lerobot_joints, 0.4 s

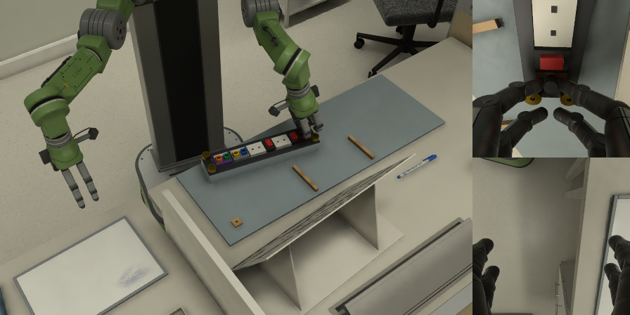R joints 35 -28 95 31 138 122 88, 407 -428 92, 0 0 -100, 97 25 0, 126, tips 18 -74 147, 18 74 147, -18 74 147, -18 -74 147. L joints -9 -29 76 58 35 -135 55, 449 203 77, 0 26 -97, -100 1 0, 19, tips 19 17 146, 18 -18 146, -18 -11 145, -18 11 145. Torso joints 678. Base. Camera 1370 -361 1129, -63 24 -74, 37 93 -2
{"right_j1.pos": 35.3, "right_j2.pos": -27.6, "right_j3.pos": 95.4, "right_j4.pos": 30.7, "right_j5.pos": 138.3, "right_j6.pos": 121.7, "right_j7.pos": 88.1, "right_grip.pos": 100, "right_thumb_x.pos": 18.4, "right_thumb_y.pos": -73.8, "right_thumb_z.pos": 146.7, "right_index_x.pos": 18.4, "right_index_y.pos": 73.7, "right_index_z.pos": 146.7, "right_middle_x.pos": -18.4, "right_middle_y.pos": 73.7, "right_middle_z.pos": 146.7, "right_ring_x.pos": -18.4, "right_ring_y.pos": -73.7, "right_ring_z.pos": 146.7, "left_j1.pos": -9.1, "left_j2.pos": -28.8, "left_j3.pos": 75.6, "left_j4.pos": 57.8, "left_j5.pos": 34.8, "left_j6.pos": -134.8, "left_j7.pos": 54.8, "left_grip.pos": 15, "left_thumb_x.pos": 18.7, "left_thumb_y.pos": 17.1, "left_thumb_z.pos": 145.9, "left_index_x.pos": 18.4, "left_index_y.pos": -17.5, "left_index_z.pos": 145.9, "left_middle_x.pos": -18.4, "left_middle_y.pos": -11.3, "left_middle_z.pos": 145.3, "left_ring_x.pos": -18.4, "left_ring_y.pos": 10.7, "left_ring_z.pos": 145.4, "t1.pos": 678.4, "forward.pos": 0.0, "left.pos": 0.0, "turn_left.pos": 0.0}

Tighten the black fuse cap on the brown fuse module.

{"right_j1.pos": 35.4, "right_j2.pos": -27.8, "right_j3.pos": 95.5, "right_j4.pos": 30.8, "right_j5.pos": 138.3, "right_j6.pos": 121.7, "right_j7.pos": 88.0, "right_grip.pos": 100, "right_thumb_x.pos": 18.4, "right_thumb_y.pos": -73.8, "right_thumb_z.pos": 146.7, "right_index_x.pos": 18.4, "right_index_y.pos": 73.6, "right_index_z.pos": 146.7, "right_middle_x.pos": -18.4, "right_middle_y.pos": 73.6, "right_middle_z.pos": 146.7, "right_ring_x.pos": -18.4, "right_ring_y.pos": -73.6, "right_ring_z.pos": 146.7, "left_j1.pos": -8.3, "left_j2.pos": -27.1, "left_j3.pos": 81.2, "left_j4.pos": 47.4, "left_j5.pos": 38.5, "left_j6.pos": -138.1, "left_j7.pos": 76.0, "left_grip.pos": 0, "left_thumb_x.pos": 18.7, "left_thumb_y.pos": 12.6, "left_thumb_z.pos": 145.5, "left_index_x.pos": 18.4, "left_index_y.pos": -12.0, "left_index_z.pos": 144.9, "left_middle_x.pos": -18.4, "left_middle_y.pos": -7.6, "left_middle_z.pos": 144.8, "left_ring_x.pos": -18.4, "left_ring_y.pos": 7.5, "left_ring_z.pos": 144.9, "t1.pos": 678.4, "forward.pos": 0.0, "left.pos": 0.0, "turn_left.pos": 0.0}
